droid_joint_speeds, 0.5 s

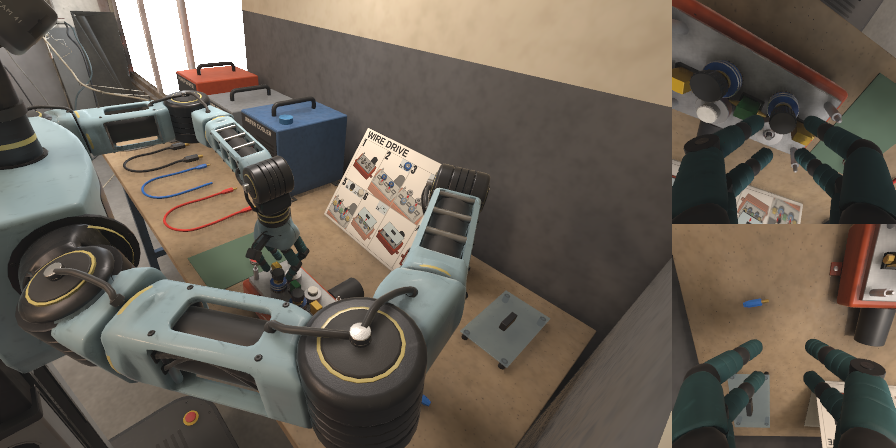R joints 106 64 -102 91 -83 92 114, 498 -364 1001, 0 1 -100, -3 100 1, 40, tips 19 -28 131, 19 28 131, -19 28 131, -19 -28 131. L joints 93 -1 -94 93 -94 90 -149, 381 -88 948, 12 6 -99, -46 89 0, 37, tips 18 27 131, 19 -27 131, -19 -19 129, -19 19 129. Torso joints 685. Base. Camera 92 -562 1456, 55 60 -58, 76 -65 6

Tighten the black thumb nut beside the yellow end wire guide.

[0.00, 0.00, 0.00, 0.00, 0.00, 0.00, 0.00, 0.64, 0.000, 0.000, 0.000, 0.000, 0.000, 0.000, 0.000, 0.000, 0.000, 0.000, 0.000, 0.000, -0.03, -0.02, 0.03, -0.07, 0.14, 0.13, 1.42, 0.68, 0.000, 0.000, 0.000, 0.000, 0.002, 0.000, 0.000, -0.003, 0.001, 0.000, 0.003, 0.001, 0.000, 0.000, 0.000, 0.000]
